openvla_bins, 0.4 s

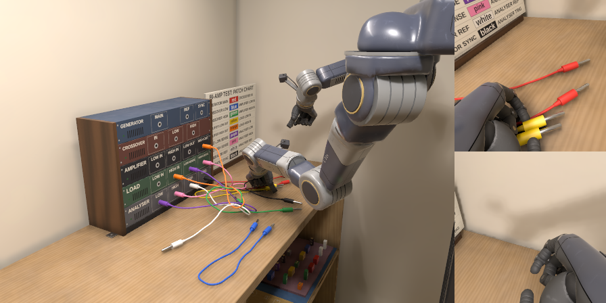R 245 -91 1371, -35 79 50, 58 -24 78, 12, tips 17 28 107, 17 66 108, 7 44 74, -10 41 66, -21 39 59. L 153 134 1276, 42 82 39, 31 27 -91, 12, tips 18 -28 107, 18 -64 107, 7 -45 63, -10 -43 56, -22 -42 51. Base. Camera 1311, -1 -96 -28

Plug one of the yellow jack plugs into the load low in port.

128 128 128 128 128 128 33 128 128 128 128 128 128 128 128 128 128 128 128 128 128 128 128 127 128 128 128 128 0 128 128 128 128 128 128 128 128 128 128 128 128 128 128 128 128 128 128
